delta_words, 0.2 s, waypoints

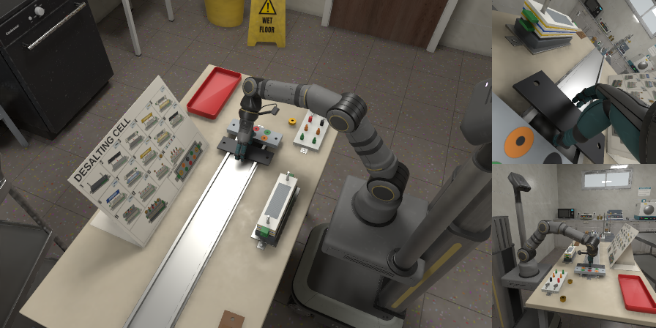R -5 1009 806, 0 100 0, -40 0 -92, 66, tips 13 0 105, 17 78 105, 3 78 105. Base. Camera 1033, 0 80 60, 100 0 0

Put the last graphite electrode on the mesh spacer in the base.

R right 0 tipaway 0 close 3t500505500i501496501m500497501 B500499500
